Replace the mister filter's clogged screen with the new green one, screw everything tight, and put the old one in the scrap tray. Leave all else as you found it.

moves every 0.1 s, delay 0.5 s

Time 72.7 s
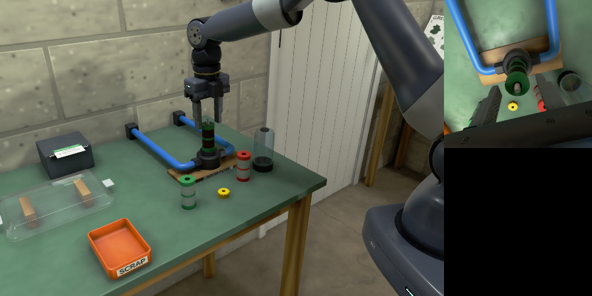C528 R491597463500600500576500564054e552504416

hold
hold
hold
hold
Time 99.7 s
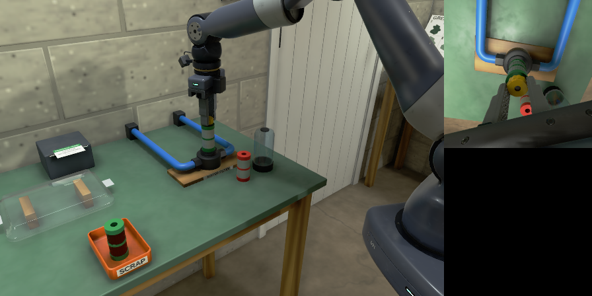C528 R491593463500600500544500590028e553503415

R500498500500448500500
R500499499500448500500
R501499499500447500500
R501498499500448500500
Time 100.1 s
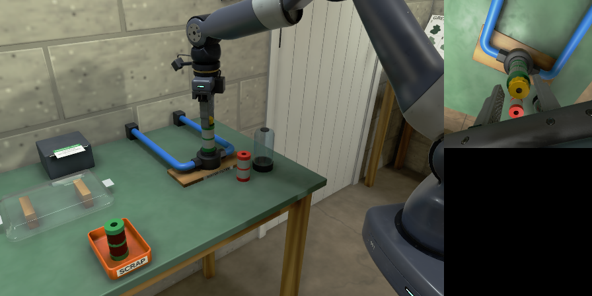C528 R490594463500600500509500600045e553503416

R501498500500448500500
R501499500500448500500
R501500500500448500500
R500499500500447500500
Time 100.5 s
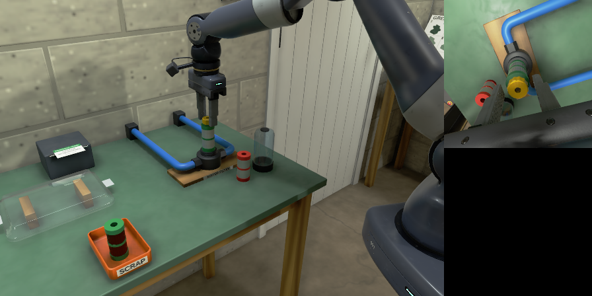C528 R490593463500600500436500577045e553503416

R500499500500448500500
R501500499500449500500
R501500499500449500500
R501499499500448500500
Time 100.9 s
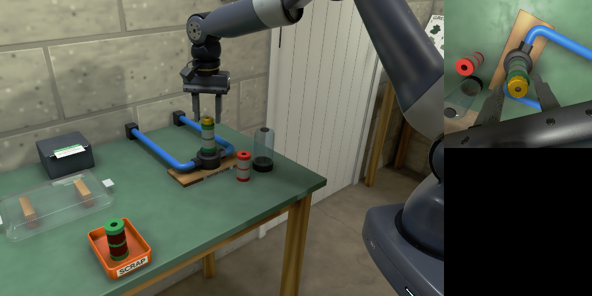C528 R490593463500600500400500509045e553503415

R501499500500448500500
R501499500500448500500
R501500499500448500500
R501500499500448500500
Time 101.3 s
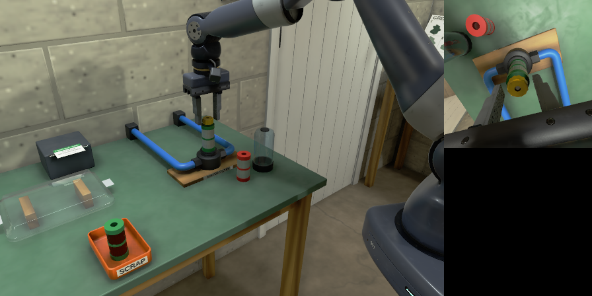C528 R490593463500600500423500436045e553503416

R500500499500448500500
R500499500500447500500
R500499500500448500500
R501499500500450500460
